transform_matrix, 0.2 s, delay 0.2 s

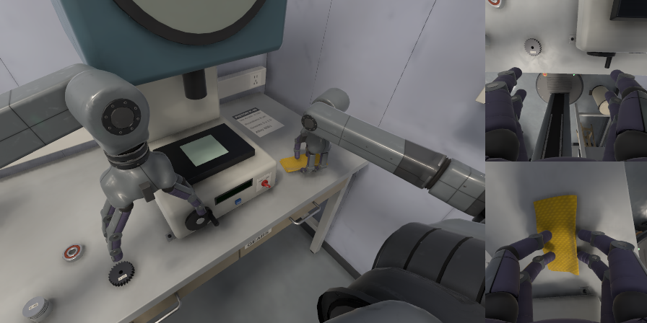R 515 -614 825, 19 -8 -98, -90 39 -21, 44, tips 22 -33 177, 22 30 177, -22 31 176, -22 -31 177. L 448 -69 992, 0 0 -100, 0 -100 0, 151, tips 22 88 176, 22 -88 176, -22 -88 176, -22 88 176. Camera 118 -49 1416, 60 -43 -67, -58 -82 0
right matrix: -0.400 -0.897 0.190 0.515 -0.917 0.391 -0.085 -0.614 0.002 -0.208 -0.978 0.825; gripper: 0.044; thumb: 0.022 -0.033 0.177; index: 0.022 0.030 0.177; middle: -0.022 0.031 0.176; ring: -0.022 -0.031 0.177
left matrix: 1.000 0.000 0.000 0.448 0.000 -1.000 0.000 -0.069 0.000 0.000 -1.000 0.992; gripper: 0.151; thumb: 0.022 0.088 0.176; index: 0.022 -0.088 0.176; middle: -0.022 -0.088 0.176; ring: -0.022 0.088 0.176

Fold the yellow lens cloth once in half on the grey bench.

right matrix: -0.400 -0.897 0.187 0.504 -0.916 0.392 -0.082 -0.610 0.000 -0.205 -0.979 0.830; gripper: 0.071; thumb: 0.022 -0.044 0.176; index: 0.022 0.045 0.176; middle: -0.022 0.046 0.176; ring: -0.022 -0.044 0.176
